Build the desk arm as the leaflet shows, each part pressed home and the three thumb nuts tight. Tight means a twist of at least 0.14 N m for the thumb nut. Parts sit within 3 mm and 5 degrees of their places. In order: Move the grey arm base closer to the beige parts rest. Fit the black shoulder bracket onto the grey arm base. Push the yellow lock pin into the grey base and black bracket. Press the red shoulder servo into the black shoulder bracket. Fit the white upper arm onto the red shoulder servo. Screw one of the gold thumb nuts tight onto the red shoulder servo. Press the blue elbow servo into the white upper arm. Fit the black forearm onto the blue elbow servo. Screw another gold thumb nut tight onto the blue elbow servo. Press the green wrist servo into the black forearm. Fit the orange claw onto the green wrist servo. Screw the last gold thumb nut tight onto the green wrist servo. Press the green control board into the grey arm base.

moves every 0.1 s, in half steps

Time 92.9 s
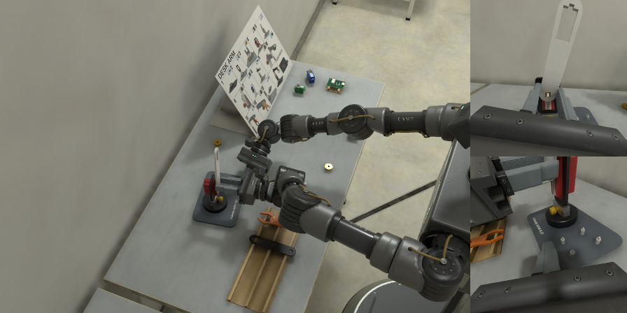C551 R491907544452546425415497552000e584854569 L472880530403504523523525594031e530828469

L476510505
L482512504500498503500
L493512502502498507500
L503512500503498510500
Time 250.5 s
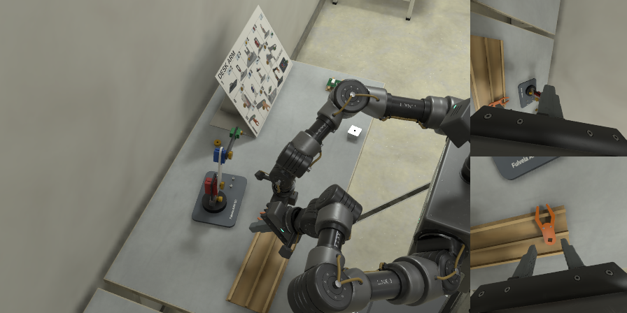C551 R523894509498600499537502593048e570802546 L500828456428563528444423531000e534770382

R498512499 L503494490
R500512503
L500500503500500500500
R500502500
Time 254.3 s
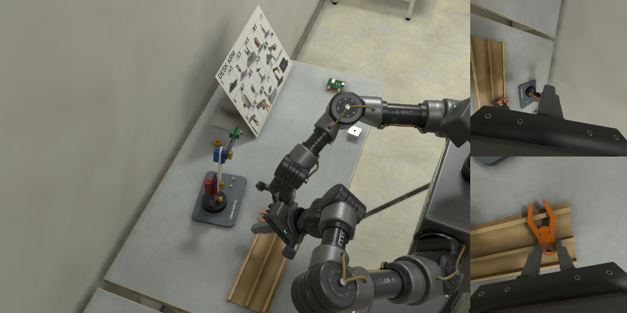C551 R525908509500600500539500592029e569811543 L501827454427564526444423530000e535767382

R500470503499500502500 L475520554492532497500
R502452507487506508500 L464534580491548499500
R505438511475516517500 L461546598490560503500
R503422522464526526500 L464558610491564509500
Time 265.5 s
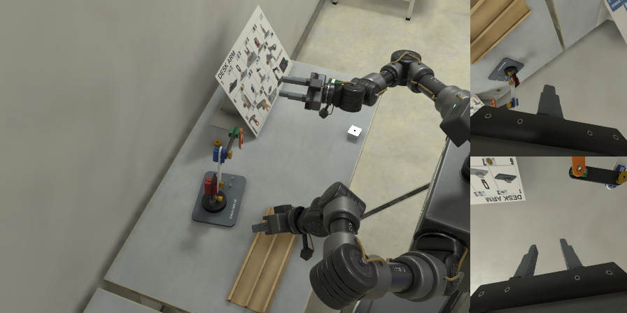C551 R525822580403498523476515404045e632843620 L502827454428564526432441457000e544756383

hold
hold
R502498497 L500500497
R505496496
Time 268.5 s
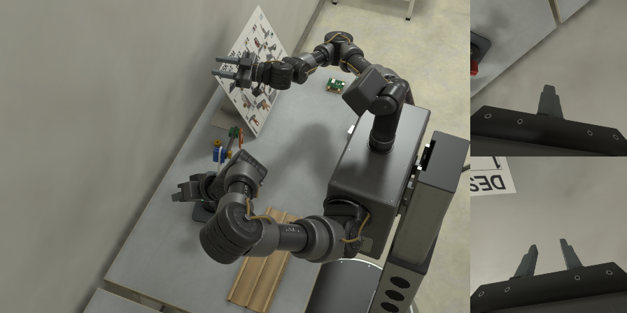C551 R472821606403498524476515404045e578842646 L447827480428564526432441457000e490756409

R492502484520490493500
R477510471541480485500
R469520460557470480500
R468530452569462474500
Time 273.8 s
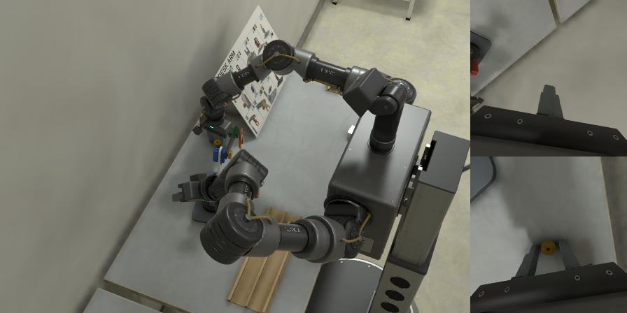C551 R470911598500600500416500554033e525813604 L448827480428564526432441457000e490756409

R500500500500500500460
hold
hold
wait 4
R500486500
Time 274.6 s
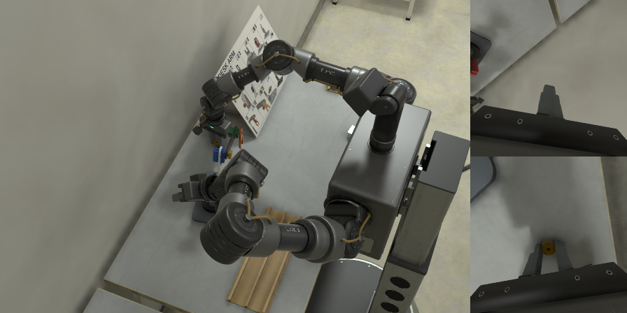C551 R470911598500600500416500554025e525813604 L448827480428564526432441457000e490756409

R498470499500500503500
R493452500504492515500
R484438498506486529500
R478420493504482542500
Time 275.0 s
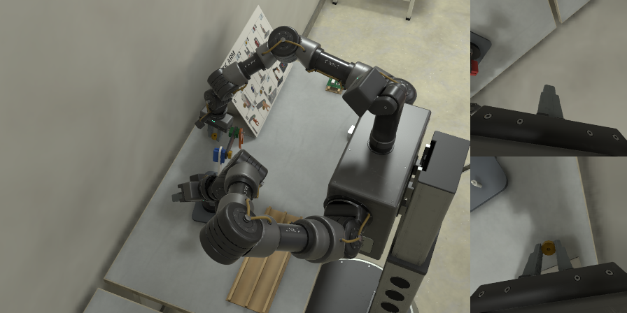C551 R467900597485599503413485548025e530805610 L448827480428564526432441457000e490756409

R473406490502482551500
R471402489499486556500
R474404488495490558500
R479408492489496556500
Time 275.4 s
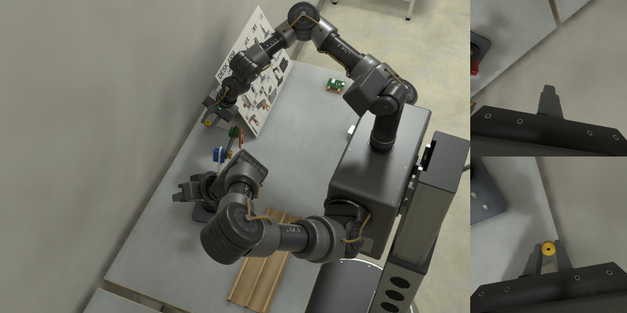C551 R461879595445584499423450540025e544795625 L448827480428564526432441457000e490756409

R485410497486502557500
R490410503483508557500e574512561
R497410510480512555500
R504410518477518555500
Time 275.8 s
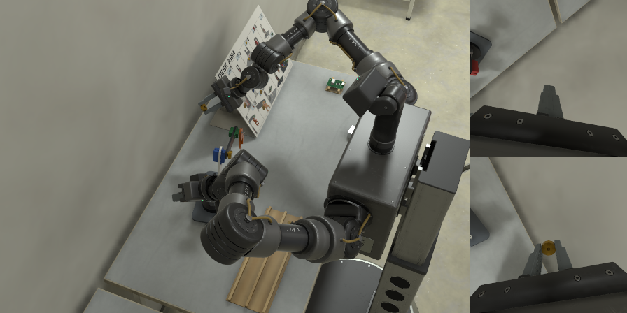C551 R460861596419558495448431550025e561797638 L448827480428564526432441457000e490756408

R510408524473522557500
R519408531467526555500
R528404536463532554500e555560533
R532402534462534549500
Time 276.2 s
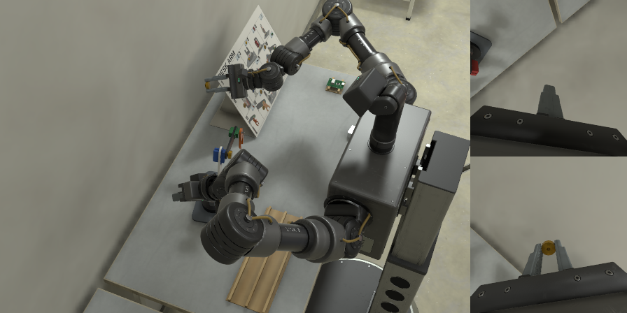C551 R464840602402520505490432573025e575809647 L448827480428564526432441457000e490756408

R534406528464532543500
R530422520469526532500
R522442514476518522500
R508468506489510512500
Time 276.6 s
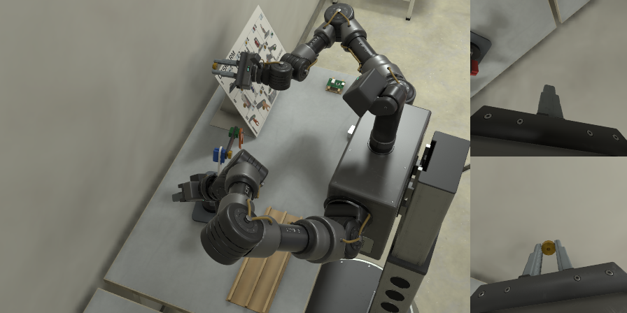C551 R471822606403498523521453586025e578816649 L448827480428564526432441457000e490756408

R499492502498504503500
hold
hold
hold
hold
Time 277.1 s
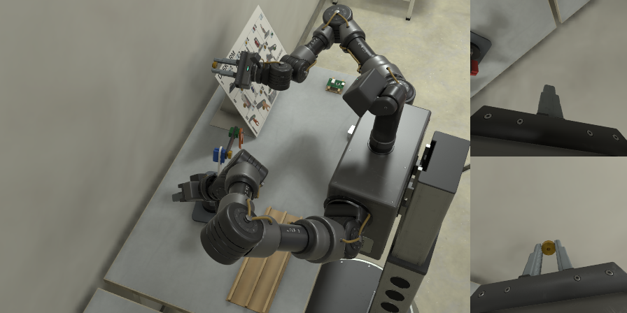C551 R471822606403497524522453586025e576817648 L448827480428564526432441457000e490756408

R500500500 B497500500
B488500500
B475500500
B462500500
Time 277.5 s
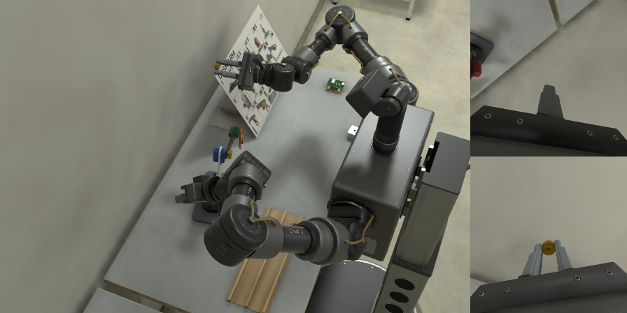C551 R473823605403498524522453586025e581817646 L450828479428564526432441457000e495756406

B452500500
B445500500
B440500499
B439500499
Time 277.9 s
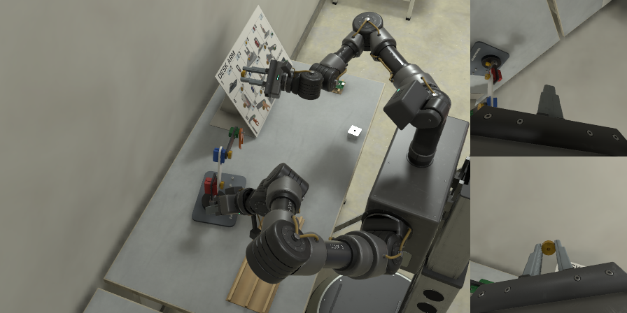C551 R497822594403497524522453586025e603817636 L474827468428564526432441457000e516756396

B440500500
B443500500
B451500500
B461500500
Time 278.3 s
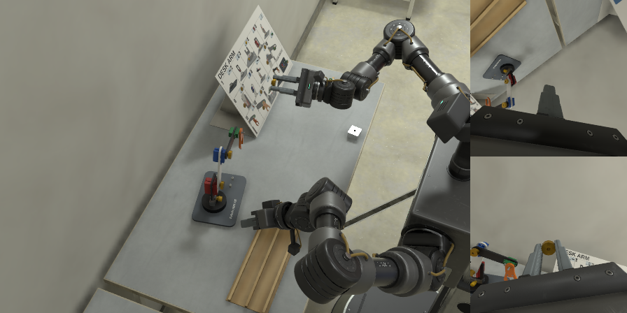C551 R520821583403497524522453586025e625817626 L497826457428564526432440457000e538756386

B472500500
B485500499
hold
hold
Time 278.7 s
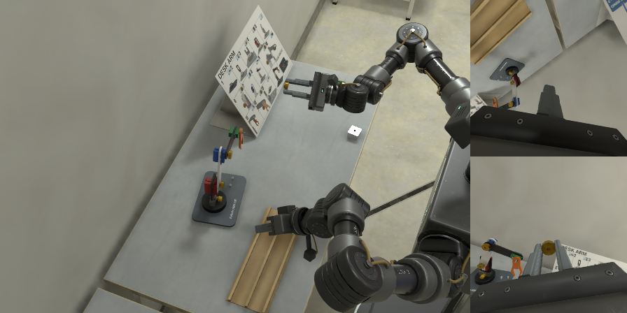C551 R527822580403497524522453585025e632817622 L504827454428564526432440457000e545756383

hold
hold
hold
hold
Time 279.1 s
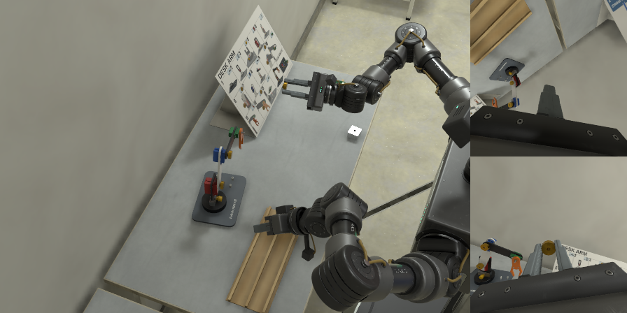C551 R527822580403497524522453586025e632817622 L503827454428564526432441457000e545756383

hold
R496504499
R484522488500500497500
R469542475498502496500
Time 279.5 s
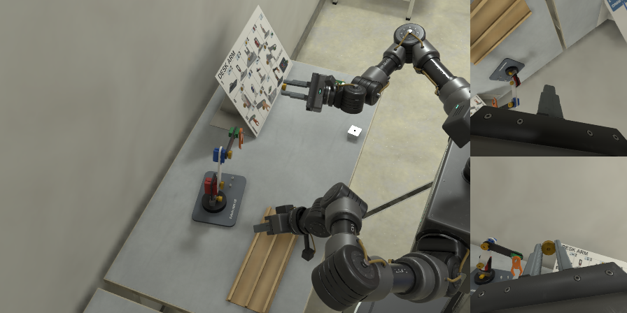C551 R526823580403498524522453586025e630819622 L503827454428564526432441457000e545756383

R458566462498502496500
R453586456500502497500e417572447
R453596456
R456596455500500500500
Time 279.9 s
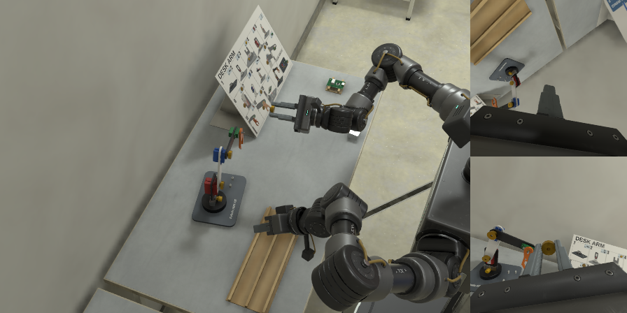C551 R517839572403501525521454586025e614833612 L503827454428564526432441457000e545756383

R455588460
R454578464502498504500
R456556475502498507500
R461532489501498506500
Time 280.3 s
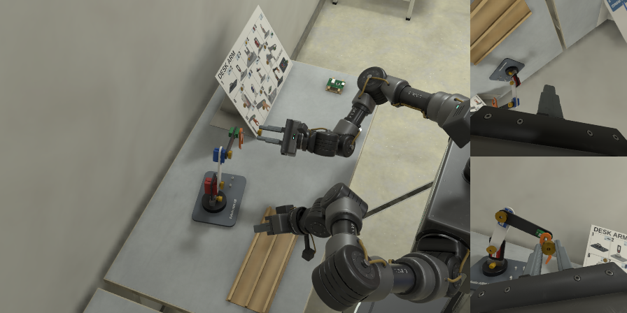C551 R505858563403498524522453586025e604846601 L503827454428564526432441457000e545756383

R471514496
R484504501e492492497
R492500501
R496498502
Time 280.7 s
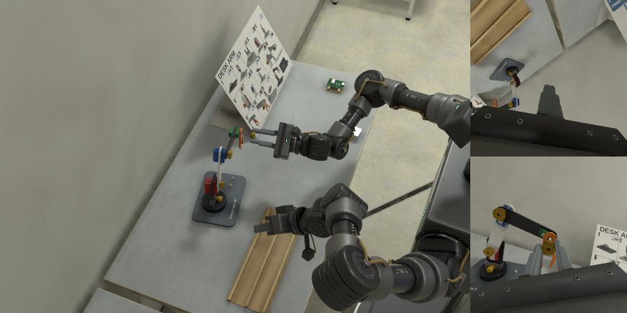C551 R501860563403497523522454586025e603846599 L503827454428564526432441457000e545756383

R497498500
hold
hold
hold
R495498504
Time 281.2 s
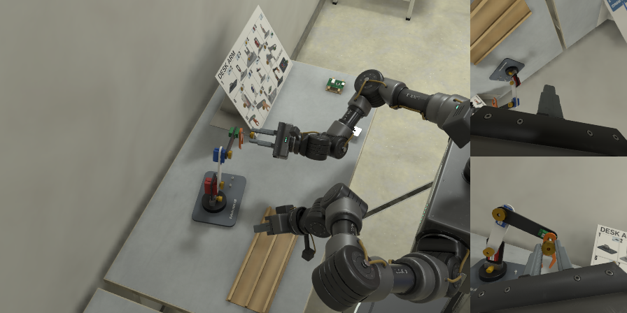C551 R500860563403497523522453586025e602846599 L503827454428564526432441457000e545756383

R488498506500498500500
R482498507
R477496508500498500500
R478496506500498497500
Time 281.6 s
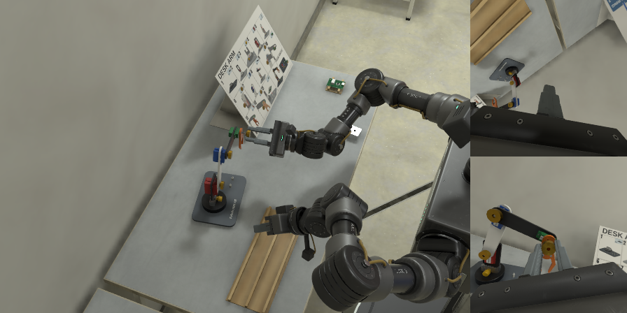C551 R496859565403497522521454586025e602845600 L503827454428564526432441457000e545756383

R482496504500498493500
R485494504499500492500
R485494504
R490496503500500497500
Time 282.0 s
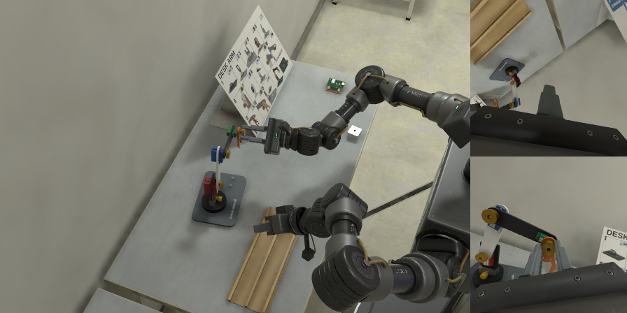C551 R493859566402502522519453586024e602843601 L503827454428564526432441457000e545756383

R493498502492500501500
R496500502455502511500
R499500502414504519500
R499500502396504523500e515560486
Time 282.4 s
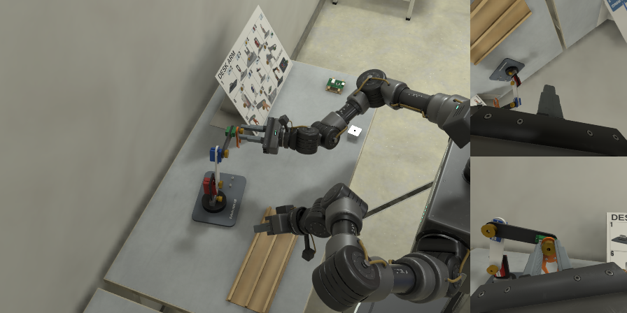C551 R492858566402503522520476595024e604849600 L503827454428564526432441457000e545756383

R499500502395504525500
R499500502393504524500
R499500502393506524500
R500500500393506524500
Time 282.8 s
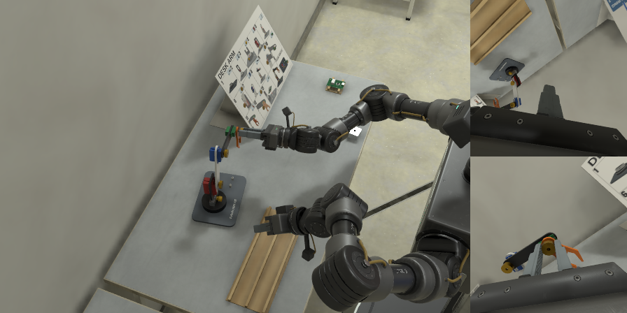C551 R492858566402503522520555581024e608862596 L503827454428564526432441457000e545756383

R500500500391504524500
R499500502391504524500e512554464
R500500500393504524500
R500500500396504523500
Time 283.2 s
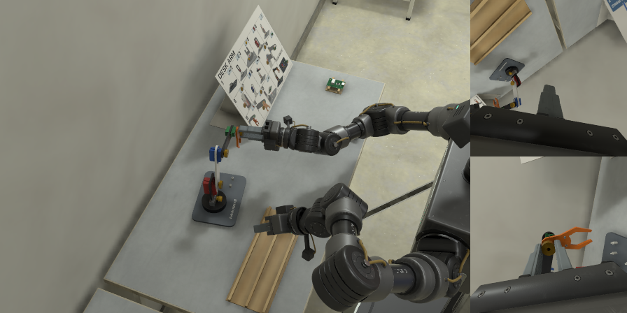C551 R492858566403503523504600502024e611875588 L503827454428564526432441457000e545756383

R503500500396504523500
R503500500398504524500
R503500500397504526500e510544445
R503500500395504525500
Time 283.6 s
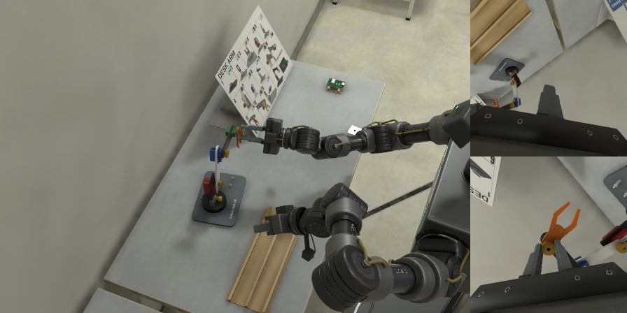C551 R492859566403503523486571431024e613885576 L503827454428564526432441457000e545756383

R503500500397502526500
R503500500397502526500
R503500500398502524500
R503500500400502526500
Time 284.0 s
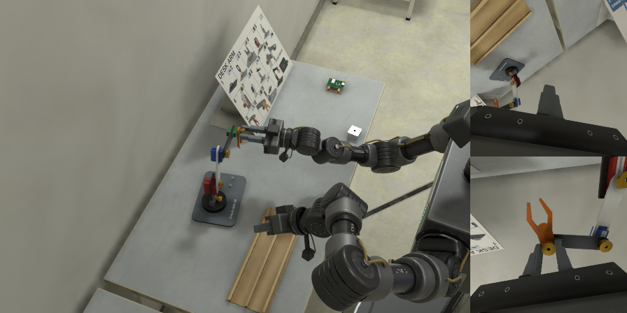C551 R493859566402502522478497402024e614893561 L503827454428564526432441457000e545756383

R503500500397502526500e501522431
R503500500395502525500
R504500501398502524500
R504500501397500526500
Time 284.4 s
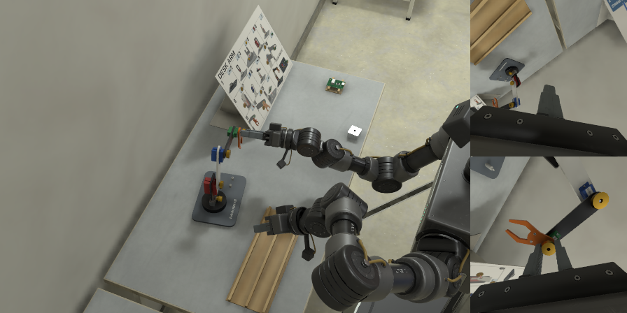C551 R493859565402500522484433427024e614897546 L503827454428564526432441457000e545756383

R504500501397500526500e494504434
R503502500397500526500e497502463
R503500500397498526500e503502490
R504500501396498523500e503502500
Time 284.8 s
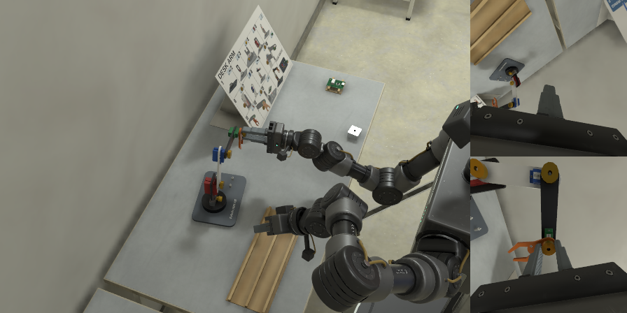C551 R494859565402497522504400507024e614898537 L503827454428564526432441457000e545756383

R503500502403498524500e504502498
R502500501442498515500
R502500501479500505500
hold
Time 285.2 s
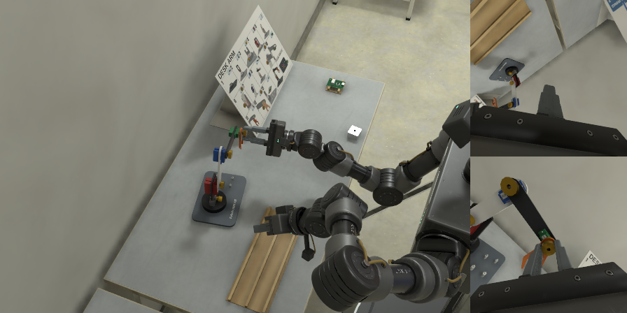C551 R494859565402497521514415550024e614898536 L503827454428564526432441457000e545756383

hold
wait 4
R502498501498500499510
hold
hold
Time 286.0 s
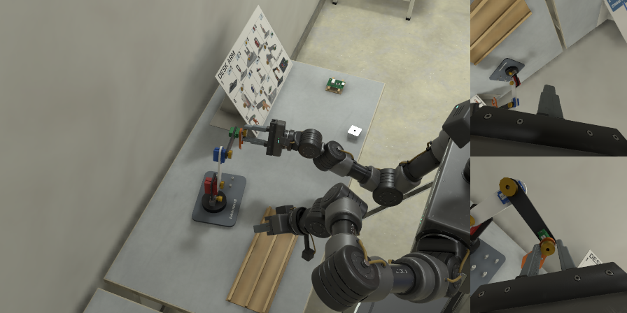C551 R494859566402497522514415551034e614898536 L503827454428564526432441457000e545756383

hold
R500500500522500497500
R501500498562502486500
R500500500591504480500e508500563
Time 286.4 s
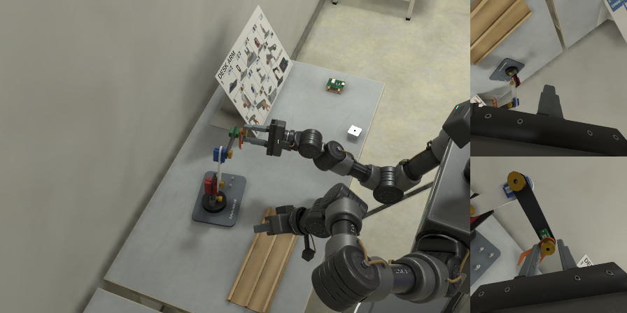C551 R494859565402497522510406532034e615899540 L503827454428564526432441457000e545756383

R500500500600504479500
R502500501601504477500
R500500500601504477500e505486571
R500498500603502478500
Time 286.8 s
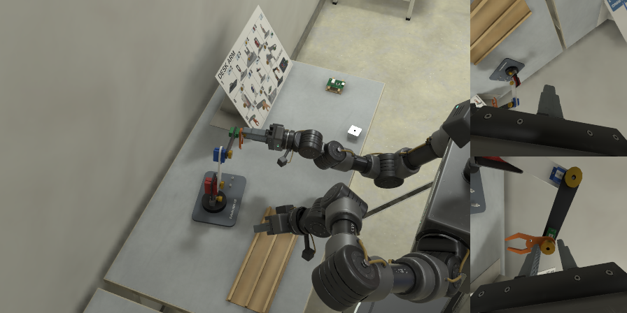C551 R495859565403498523495406467034e616897555 L503827454428564526432441457000e545756383

R500500500601502477500
R500500500601502477500
R500500500600502479500
R500500500600502479500e495470561
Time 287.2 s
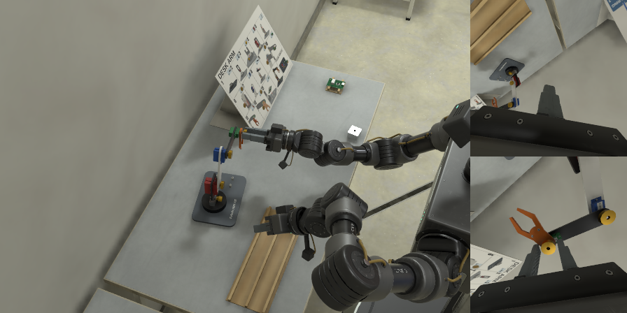C551 R495859565403497522480466408034e617892568 L503827454428564526432441457000e545756383

R500498500600504479500
R500498500600504479500
R500500500600502479500e491460550
R500500500601502477500
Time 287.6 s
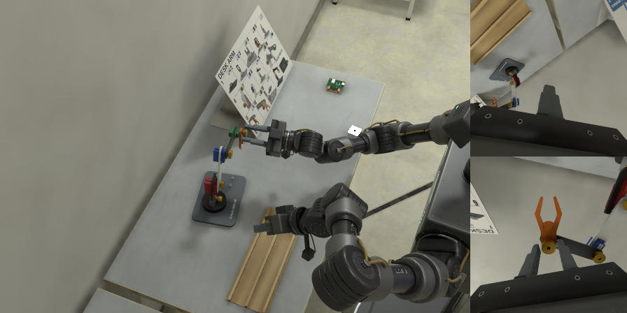C551 R495859565403496522478543412034e615884580 L503827454428564526432441457000e545756383

R500500500601504477500
R498500499600504479500e487456538
R500498500601504477500
R500498500601502477500
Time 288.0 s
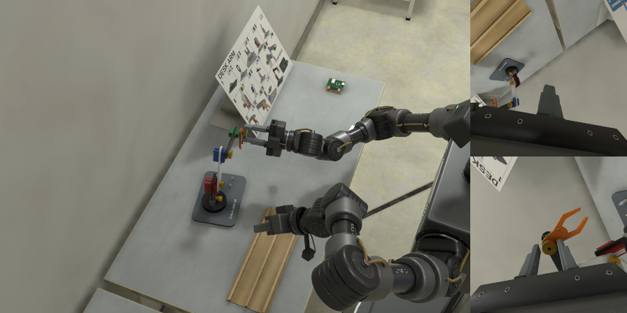C551 R494859565403497523489594468034e613875589 L503827454428564526432441457000e545756383

R501500498600502479500
R500500500600504479500e483452527
R500500500600504479500
R498498499601502477500
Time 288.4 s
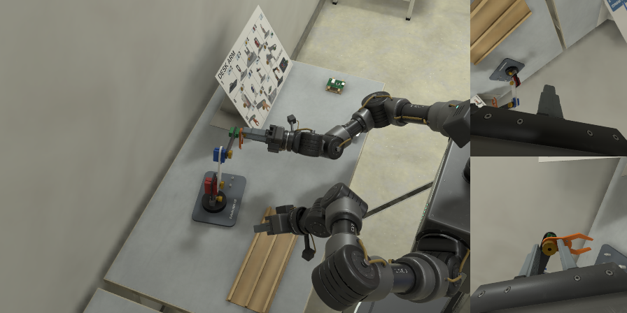C551 R495859566403496522504594534034e610865595 L503827454428564526432441457000e545756383

R500500500601504477500
R500498500576502484466
R500500500536500492500
hold
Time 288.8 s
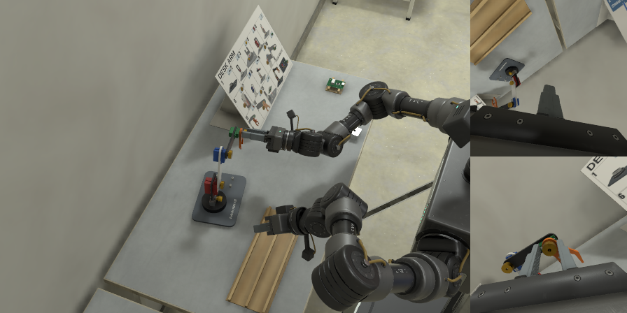C551 R494859566402497522517554583026e607858598 L503827454428564526432441457000e545756383

hold
R501500498
hold
R501500498476500505500e500506497
R500500497435498514500
